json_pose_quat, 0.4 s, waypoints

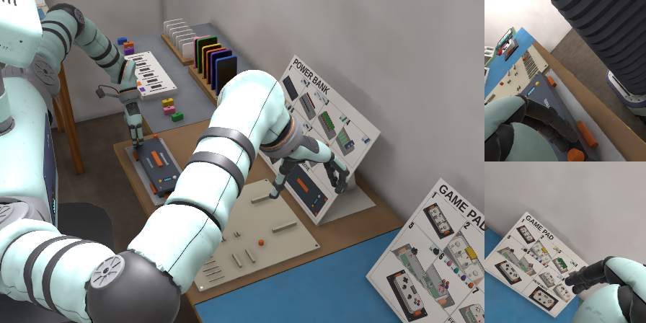R 478 -221 489, 0 0 -100, 100 0 0, 81, tips 13 -10 103, 18 89 104, 3 89 105. L 251 560 40, 0 0 -100, -21 98 0, 25, tips 13 -21 105, 20 -58 106, 5 -59 105. Base. Camera 217 -818 1064, 20 75 -63, 97 -24 2
{"right": {"position": [0.478, -0.221, 0.489], "rotation": [0.000, 0.707, 0.707, 0.001], "gripper": 0.081, "thumb": [0.013, -0.010, 0.103], "index": [0.018, 0.089, 0.104], "middle": [0.003, 0.089, 0.105]}, "left": {"position": [0.251, 0.560, 0.040], "rotation": [0.000, -0.105, 0.994, -0.001], "gripper": 0.025, "thumb": [0.013, -0.021, 0.105], "index": [0.020, -0.058, 0.106], "middle": [0.005, -0.059, 0.105]}, "base": [0.000, 0.000, 0.000]}

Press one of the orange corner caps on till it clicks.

{"left": {"position": [0.252, 0.556, 0.054], "thumb": [0.012, -0.020, 0.105], "index": [0.020, -0.059, 0.105], "middle": [0.005, -0.059, 0.106]}}
